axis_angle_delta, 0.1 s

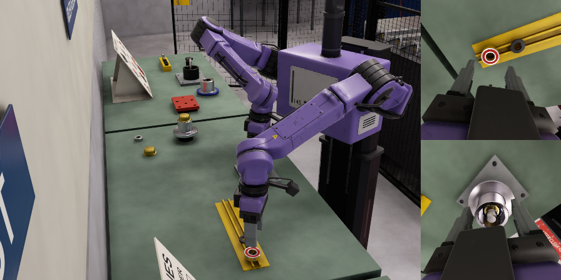R 345 -31 86, 4 -7 -100, -86 -51 0, 72. L 625 265 82, 0 0 -100, -81 -58 0, 58. Base. Camera 1215 911 766, -53 -73 -44, -80 60 -4

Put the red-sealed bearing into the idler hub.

right position: 0.0 0.0 2.7
left position: 0.0 0.0 0.0; rotation: 0.96 -0.29 0.04 0.1
base: 0.0 0.0 0.0
